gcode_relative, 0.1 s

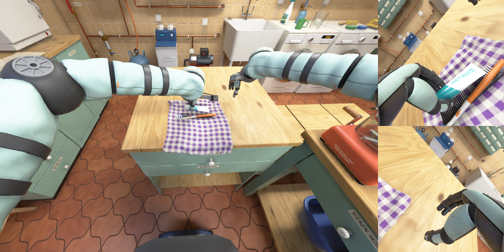R 720 -243 893, 3 0 -100, 100 0 3, 44, tips 12 11 105, 18 68 106, 4 68 105. L 643 -44 867, 0 0 -100, -100 2 0, 20, tips 12 -22 104, 18 -56 105, 3 -55 105. Base. Head -3 34. Camera 222 -6 1242, 64 -4 -77, -5 -100 1

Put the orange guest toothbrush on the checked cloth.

T1 G91 G1 X0.0 Y0.0 Z0.0 A0.0 B0.0 C0.0 S44.4
T2 G91 G1 X0.0 Y0.0 Z0.0 A0.0 B0.0 C0.0 S5.5
